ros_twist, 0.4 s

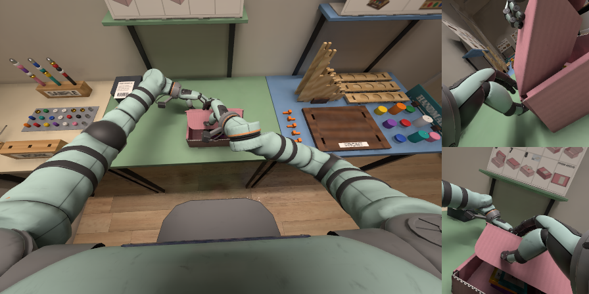R 449 30 150, 32 51 -80, 93 -2 37, 39, tips 14 14 105, 18 64 105, 3 67 105. L 560 55 47, -21 -42 -88, -5 91 -42, 33, tips 13 -16 105, 17 -63 105, 3 -62 105. Base. Camera 129 -3 545, 45 -3 -89, -4 -100 1

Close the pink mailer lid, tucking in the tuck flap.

right_twist: {linear: {x: -0.002, y: -0.003, z: -0.041}, angular: {x: -0.24, y: -0.66, z: -0.12}}
right_gripper: {position: 0.039}
right_thumb: {thumb_x: 0.000, thumb_y: -0.003, thumb_z: 0.001}
right_index: {index_x: 0.000, index_y: 0.003, index_z: 0.000}
right_middle: {middle_x: 0.000, middle_y: 0.000, middle_z: 0.000}
left_twist: {linear: {x: 0.000, y: 0.000, z: 0.000}, angular: {x: 0.00, y: 0.00, z: 0.00}}
left_gripper: {position: 0.033}
left_thumb: {thumb_x: 0.000, thumb_y: 0.000, thumb_z: 0.000}
left_index: {index_x: 0.000, index_y: 0.000, index_z: 0.000}
left_middle: {middle_x: 0.000, middle_y: 0.000, middle_z: 0.000}
cmd_vel: {linear: {x: 0.000, y: 0.000}, angular: {z: 0.000}}
